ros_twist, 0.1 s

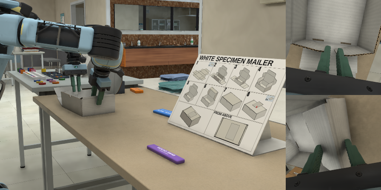R 467 -81 70, 0 44 -90, 0 -90 -44, 48. L 473 152 78, -4 -24 -97, -100 9 2, 14. Base. Camera -137 -1355 331, 54 82 -17, 83 -55 0

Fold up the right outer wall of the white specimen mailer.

right_twist: {linear: {x: 0.006, y: -0.001, z: -0.009}, angular: {x: -0.26, y: -0.01, z: 0.00}}
right_gripper: {position: 0.048}
left_twist: {linear: {x: 0.000, y: 0.000, z: 0.000}, angular: {x: 0.00, y: 0.00, z: 0.00}}
left_gripper: {position: 0.015}
cmd_vel: {linear: {x: 0.000, y: 0.000}, angular: {z: 0.00}}
